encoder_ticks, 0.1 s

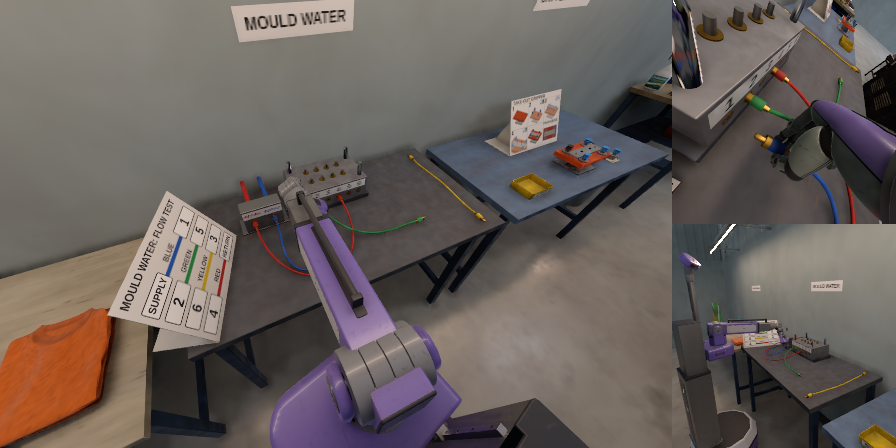R joints 14 85 92 -30 -79 95, 624 -225 68, 14 11 -98, -21 -97 -14, 11, tips 15 32 122, 24 60 122, 6 58 123, -8 29 64, -18 31 57. Torso joints 710. Base. Camera 19 123 808, 53 -40 -75, -60 -80 0
2205,3014,92,1711,1145,3132,11,15,32,122,24,60,122,6,58,123,-8,29,64,-18,31,57,710,0,0,2048

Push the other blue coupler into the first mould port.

2208,3014,93,1716,1147,3130,0,16,49,116,22,53,120,6,49,119,-9,28,63,-17,31,57,710,0,0,2048
